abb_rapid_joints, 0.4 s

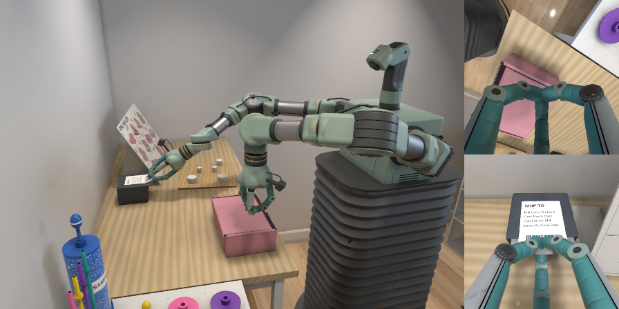R joints 96 33 -122 66 -148 36 11, 803 -321 90, 84 -8 -54, -34 -85 -40, 1, tips 0 -7 148, 7 5 148, -9 5 148. L joints 118 29 -116 91 -94 93 85, 530 159 169, 0 0 -100, 53 85 0, 0, tips 0 7 132, 5 -2 133, -5 -3 133. Torso joints 306. Base. Camera 781 949 677, -22 -90 -38, -97 23 -1
T_ROB_R: MoveAbsJ [95.6,33.3,-121.6,66.1,-148.0,35.6,11.1], vmax, fine, tool0;
T_ROB_R: g_MoveTo 1.3;
T_ROB_R: Set_thumb [0.0,-6.8,148.0];
T_ROB_R: Set_index [7.2,4.6,147.7];
T_ROB_R: Set_middle [-9.2,5.4,147.9];
T_ROB_L: MoveAbsJ [117.6,28.6,-116.4,91.4,-93.9,93.0,85.0], vmax, fine, tool0;
T_ROB_L: g_MoveTo 0.0;
T_ROB_L: Set_thumb [0.0,6.7,132.3];
T_ROB_L: Set_index [5.2,-2.2,132.9];
T_ROB_L: Set_middle [-5.0,-2.7,133.1];
Set_torso [305.8];
Set_base [0.0,0.0,0.0];

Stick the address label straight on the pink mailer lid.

T_ROB_R: MoveAbsJ [97.0,32.9,-122.1,65.5,-145.0,35.5,8.8], vmax, fine, tool0;
T_ROB_R: g_MoveTo 0.0;
T_ROB_R: Set_thumb [0.0,2.3,142.1];
T_ROB_R: Set_index [-2.4,-1.3,140.5];
T_ROB_R: Set_middle [5.1,-2.5,139.6];
T_ROB_L: MoveAbsJ [117.6,28.6,-116.4,91.5,-93.9,93.0,85.0], vmax, fine, tool0;
T_ROB_L: g_MoveTo 19.1;
T_ROB_L: Set_thumb [0.0,-10.6,117.1];
T_ROB_L: Set_index [-18.8,10.5,107.1];
T_ROB_L: Set_middle [18.7,10.5,107.3];
